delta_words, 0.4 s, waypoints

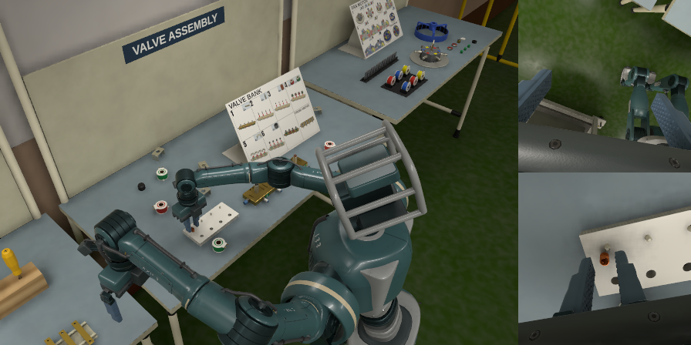R -231 1175 1062, 0 100 0, 68 0 74, 24. L -267 851 570, 0 100 0, 48 0 88, 110. Base. Camera 2039, 0 66 75, 100 0 0

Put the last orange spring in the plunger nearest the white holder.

R down 7 tipaway 0 close 5 L right 0 B500500500
